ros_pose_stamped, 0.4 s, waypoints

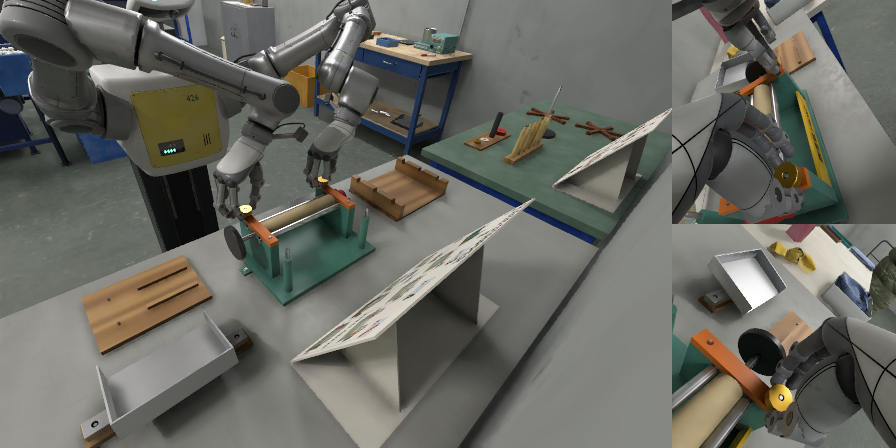R 539 -39 131, -1 0 -100, 19 -98 0, 27, tips 15 29 134, 26 69 136, 7 77 135, -11 44 72. L 540 180 130, -1 1 -100, -20 98 1, 29, tips 15 -28 134, 25 -77 136, 7 -69 136, -11 -43 71. Base. Camera 1074 -295 554, -55 56 -62, 67 74 7
right_pose: {position: {x: 0.5390, y: -0.0387, z: 0.1310}, orientation: {x: -0.995, y: -0.096, z: 0.003, w: 0.001}}
right_gripper: {position: 0.0275}
right_thumb: {thumb_x: 0.0150, thumb_y: 0.0290, thumb_z: 0.1341}
right_index: {index_x: 0.0258, index_y: 0.0688, index_z: 0.1357}
right_middle: {middle_x: 0.0070, middle_y: 0.0765, middle_z: 0.1346}
right_ring: {ring_x: -0.0111, ring_y: 0.0435, ring_z: 0.0715}
left_pose: {position: {x: 0.5395, y: 0.1798, z: 0.1298}, orientation: {x: 0.100, y: -0.995, z: -0.007, w: 0.003}}
left_gripper: {position: 0.0292}
left_thumb: {thumb_x: 0.0147, thumb_y: -0.0275, thumb_z: 0.1344}
left_index: {index_x: 0.0255, index_y: -0.0771, index_z: 0.1356}
left_middle: {middle_x: 0.0073, middle_y: -0.0688, middle_z: 0.1364}
left_ring: {ring_x: -0.0109, ring_y: -0.0434, ring_z: 0.0710}
base: {forward: 0.0000, left: 0.0000, turn_left: 0.000}

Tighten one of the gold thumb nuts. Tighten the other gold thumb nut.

right_pose: {position: {x: 0.5385, y: -0.0402, z: 0.1321}, orientation: {x: -0.981, y: -0.191, z: 0.000, w: -0.001}}
right_gripper: {position: 0.0070}
right_thumb: {thumb_x: 0.0170, thumb_y: 0.0499, thumb_z: 0.1291}
right_index: {index_x: 0.0239, index_y: 0.0581, index_z: 0.1327}
right_middle: {middle_x: 0.0069, middle_y: 0.0676, middle_z: 0.1330}
right_ring: {ring_x: -0.0111, ring_y: 0.0436, ring_z: 0.0660}
left_pose: {position: {x: 0.5389, y: 0.1779, z: 0.1307}, orientation: {x: 0.196, y: -0.981, z: -0.002, w: 0.001}}
left_gripper: {position: 0.0077}
left_thumb: {thumb_x: 0.0165, thumb_y: -0.0478, thumb_z: 0.1285}
left_index: {index_x: 0.0245, index_y: -0.0684, index_z: 0.1335}
left_middle: {middle_x: 0.0064, middle_y: -0.0583, middle_z: 0.1314}
left_ring: {ring_x: -0.0108, ring_y: -0.0435, ring_z: 0.0662}
base: {forward: 0.0000, left: 0.0002, turn_left: 0.001}
